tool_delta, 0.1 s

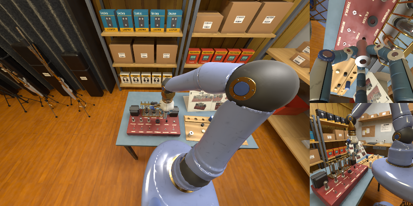R 70 589 366, 1 100 -1, 15 1 99, 20, tips 0 -16 145, 17 9 146, -16 9 146. Base. Head 0 52. Camera 793, 0 79 61, 100 0 0

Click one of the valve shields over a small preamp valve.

R560498500499501498485t500513494i477491487m522492487 B500500500
